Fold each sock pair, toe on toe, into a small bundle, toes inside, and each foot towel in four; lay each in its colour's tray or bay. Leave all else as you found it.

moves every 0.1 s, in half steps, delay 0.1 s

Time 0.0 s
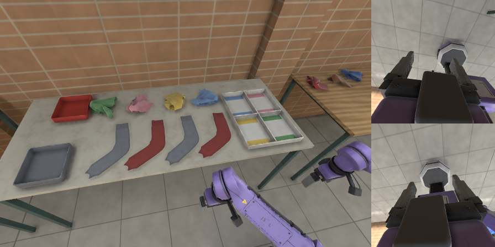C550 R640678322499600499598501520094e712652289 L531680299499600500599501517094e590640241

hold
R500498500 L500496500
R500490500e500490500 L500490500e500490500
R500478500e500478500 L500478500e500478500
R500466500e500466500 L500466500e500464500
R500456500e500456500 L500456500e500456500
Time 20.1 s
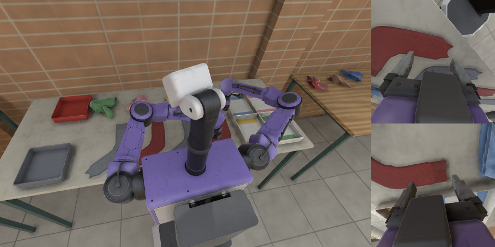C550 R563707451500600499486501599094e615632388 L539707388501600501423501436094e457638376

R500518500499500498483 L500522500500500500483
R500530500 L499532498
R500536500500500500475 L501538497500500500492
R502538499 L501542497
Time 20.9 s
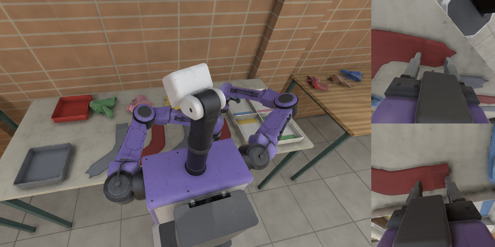C550 R563717452501600498486502599060e614634390 L539718387501600501423501436060e458642377

R500526500 L499524498
R500522500 L498520501
R500516500 L500516500
R500510500 L500510500
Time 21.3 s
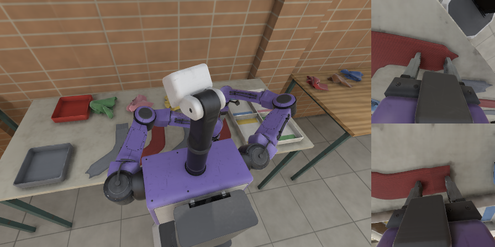C550 R563721452500600499486501599060e613636391 L539722387501600501423501436060e458645377

L500506500
hold
hold
R502506499499500498493 L500504500498500501492
R502504499499500498490 L500504500498500501490
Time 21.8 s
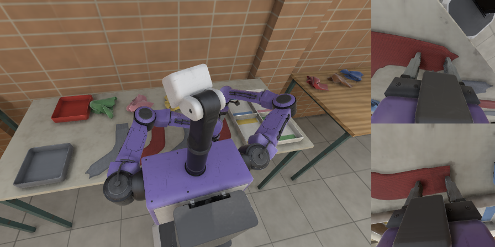C550 R563721452501600499486501599053e613636391 L539722387501600501423501436055e458646377

R502504499500500500493 L500504500500500500490
hold
hold
hold
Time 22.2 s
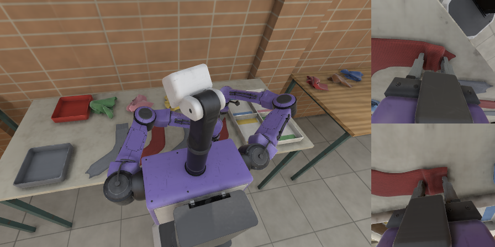C550 R563721451501600499487501599046e614636391 L539722387501600501423502436046e458645377

R501504502499500498493 L500504500498500501494
hold
hold
hold
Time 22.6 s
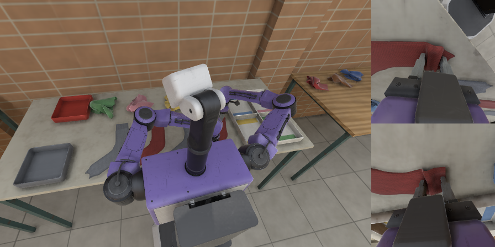C550 R563721452501600499487501599039e613636391 L539722387501600501423501436040e458645377

R500504500500500500493 L499504498500500500492
hold
hold
hold
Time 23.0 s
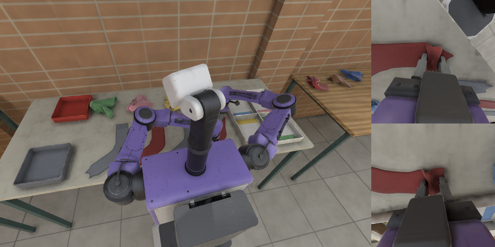C550 R563721452501600499487501599032e613635391 L539722387501600501424502436032e458645377

R503504501498500501493 L500504500498502501493
hold
hold
R500504500 L499504498500500500500
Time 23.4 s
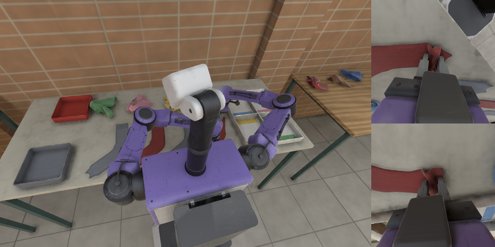C550 R563721452501600499487502599026e613636391 L539722387501600501423501436025e458646377

R500504500500500500493 L499504498500500500493
hold
hold
hold
R501504502499500498493 L500504500498500501493
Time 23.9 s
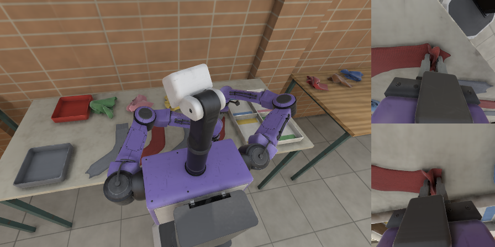C550 R563721452500600499487501599019e613636391 L539722387501600501423502436019e458645377

hold
hold
hold
R503504501500500500495 L499504498500500500495
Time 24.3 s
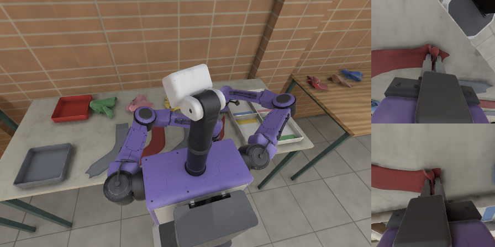C550 R563721452501600498487502599013e613635391 L539722387501600501423501436012e458645377

hold
hold
R501504502
hold
hold
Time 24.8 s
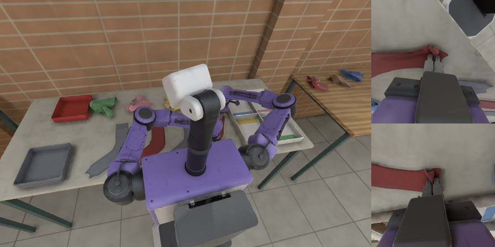C550 R563721451501600498487502599007e613635391 L539722387501600502423502436006e458645377

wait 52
R499488498 L497486499497500499500
R497468497 L495468498495500498500
R494448496e510488487 L493446499e480480499
R491434495502500499495 L490434497495500498500
R491428495 L488428496495502498500
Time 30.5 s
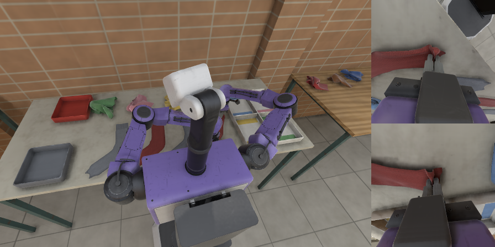C550 R563717451501600498487502599006e614634390 L539718388502600500424502436006e456643377

R491430493 L488430496494502496500
R487436495 L487438499494500496500
R480444493 L482446499e472478496
R470454491 L472458496495500498500
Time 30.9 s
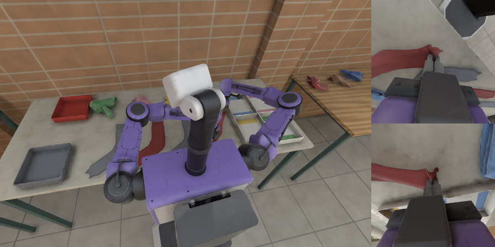C550 R561705450501600499487501599004e615630388 L537706387505600497423502436006e452638376

R459462489 L463466494
R440468486 L447472492495500498500
R424470484e463478520 L432472491497500497500
R405472479 L415472487494500496500e410492485
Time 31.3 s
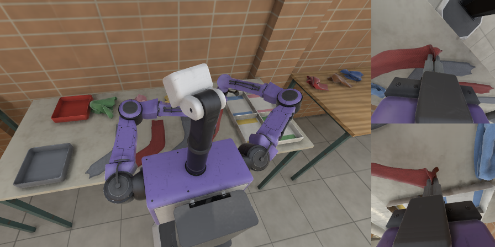C550 R555698448501600499487501599004e612626389 L531699386506600495423501436006e445635376

R392476473 L403474486e400496478
R384478470 L394478485495500498500e395498470
R381478469 L389480483495500498500e391498461
R384480470 L388484481e390504454
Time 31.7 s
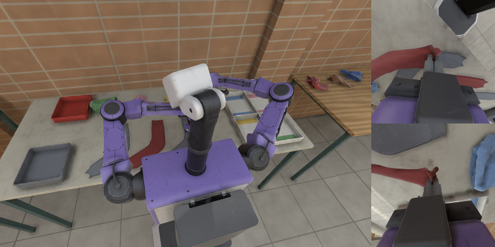C550 R537694444502600499487501599004e602621393 L515694384509599493423502436006e428634372

R386484469 L389490478495500498500
R388490470 L394496479
R391492471 L397498480495500498500
R398496473 L402500482e417516435
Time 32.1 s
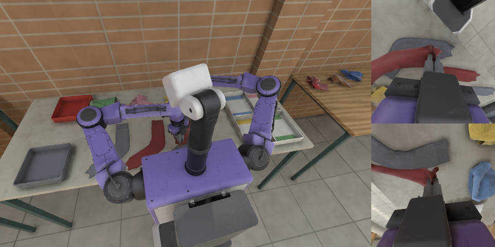C550 R514691438502600499487501599004e583615397 L493692380511599490423502436006e405635360

R402498473 L406502482e426522435
R403500475 L409504483496500500500
R405502474e423506508 L409504483
R407506473 L405504485
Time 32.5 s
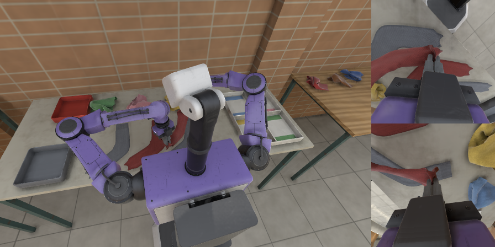C550 R499690434502600499487502599004e573615399 L479692377512599489423502436006e395638351

R412508471 L404504488497500499500
R415506472 L409506488
R419508477 L415508487497500499500
R423508480 L424510484
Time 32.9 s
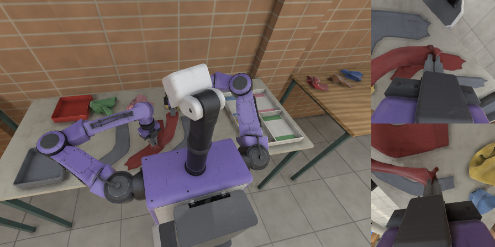C550 R483692429502600499487502599004e559616399 L463693375514598488424502436006e385641336

R428508482 L430508483496502500500
R437506485e448520495 L442504485
R450504488 L452502489497500499500
R471502492 L471502492
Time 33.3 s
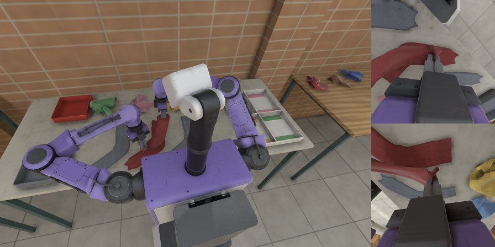C550 R469693425502600499487501599004e545620397 L449694372514598486423502436006e379644322

hold
R497498499
hold
hold
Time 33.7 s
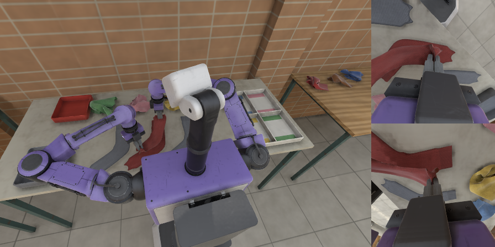C550 R466693425501600499487501599004e544620397 L446695371515598486424502436006e379645320

R502502499
R506510498 L503508497498500501500
R510520494 L510518492497500499500
R514530492 L515530489
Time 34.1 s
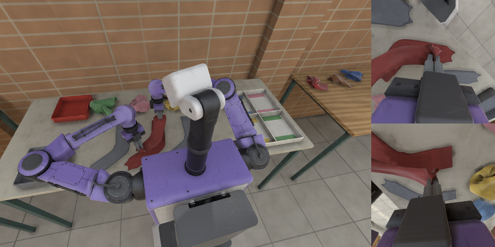C550 R467694424501600499487501599004e544620397 L446695371515598485423502436006e379645320

R515536489 L517536489497500497500e497520503
R515538489 L515536489
R510538492 L510536492
R499538498 L498536494
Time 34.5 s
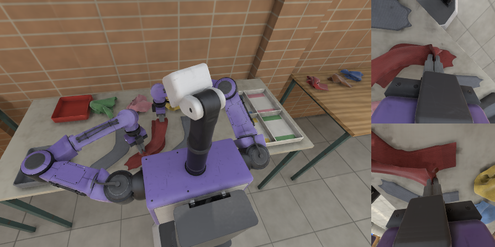C550 R469699423501600499487501599004e546620398 L449701369516597483423501436006e379647322

R487540505 L487538499503500501500
R477538514 L476538504503500503500
R473536518 L468538507503500503500
R472534520 L466536506504500505500
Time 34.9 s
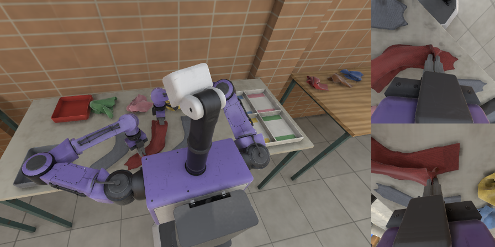C550 R467707424502600499487502599004e542626399 L447708369515598484423502436006e378650319

R473536518 L467536503507500506500
R476534514 L472534501507500506500
R481532512e481536501 L477532501507500506500
R485528506 L486528503506500504500
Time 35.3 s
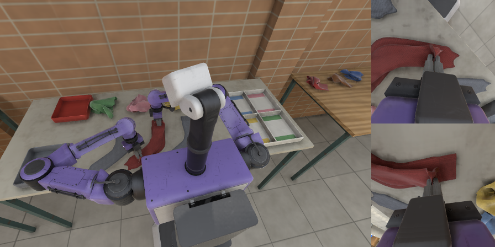C550 R462713427502600499487502599004e537632399 L441714369512598487423501436006e377652315

R491526499 L495526509506500504500
R495524493 L503522512504500505500
R498522490 L507520512504500505500
R500520489 L509516511506500504500
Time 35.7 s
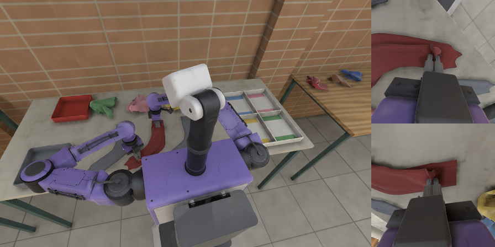C550 R461718427501600499487501599004e535635399 L440719371510599490423501436006e378653317

R500514489 L508514508
R501510493 L506508504503500503500
R500504496
hold
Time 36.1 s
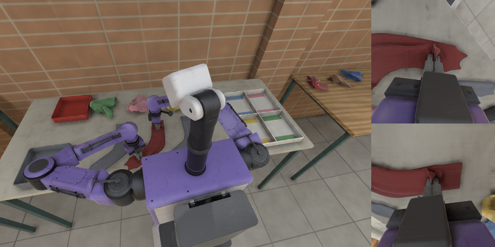C550 R461720425501600499487501599004e535635399 L441721372508599493423501436006e378654319

hold
hold
R500502500498500501515 L500502500500500500503
L500504500500500500514
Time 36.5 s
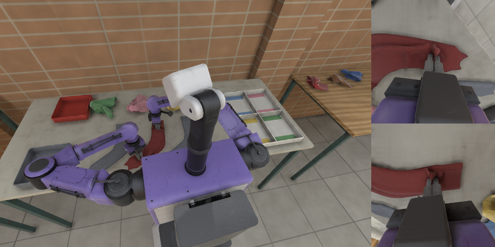C550 R461720425501600499487501599006e535635399 L442721372507599493423501436006e378654319

R499502503 L497504497
R499500507500500500512 L496502495500500500525
R498500512 L492502490
R499500518500500500512 L489502489500500500512
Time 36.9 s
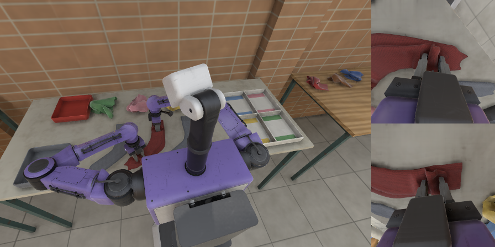C550 R461720426501600498487502599031e535636399 L441721372507599493423501436031e378654318

R498500522 L484502487
R497502523500500500511 L483502485500500500512
R496502521 L483502485
R495500519502500499512 L483502485500500500512
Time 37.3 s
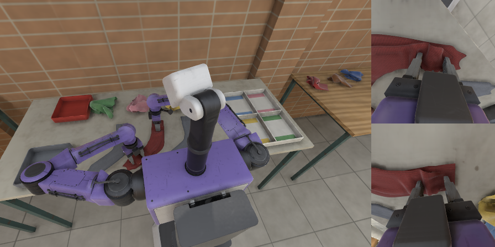C550 R460720430501600498487502599054e533638399 L438721369507600493423501436054e377654313

R498500516 L486502486
R499500513 L489500489
R500500511 L492500492
hold
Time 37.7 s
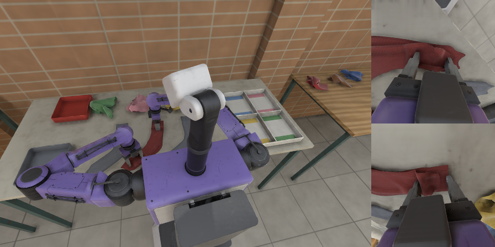C550 R460720432501600499487502599066e533640399 L436721367507600493423501436066e377654310

hold
R501496502500500500503 L500496500499500498503
R504482498 L499482503497500497500
R506462498501500502503 L500466504497500497500
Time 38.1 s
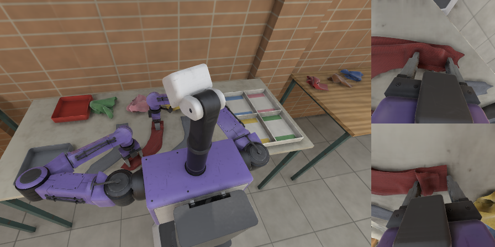C550 R460720433501600499487502599069e533639399 L436721367508599493423502436069e377654309

R507440497 L500442506494500496500
R509424496e520460502 L503428507494500496503
R509422496 L505424511494500496500
R510432498 L505434511494500496500
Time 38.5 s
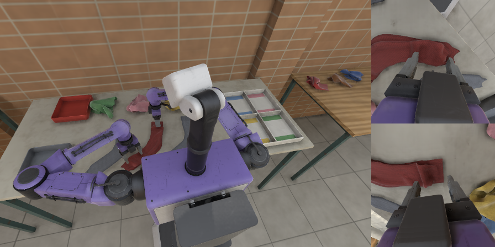C550 R461710432500600499487501599071e535634399 L436711368510599490423501436072e377652309

R506456500 L504456509
R504478500499500498505
L501494502499500498500
R500500500499500498497
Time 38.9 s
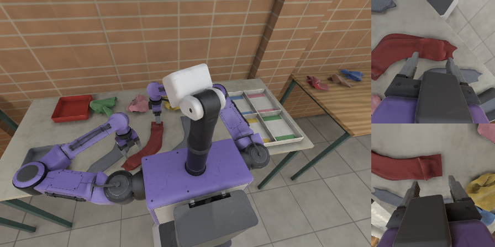C550 R462702432501600499487501599076e538629398 L437704370512599488423501436072e377649312

hold
L502500499
hold
hold
R519494499500504500500 L492516490506498504491
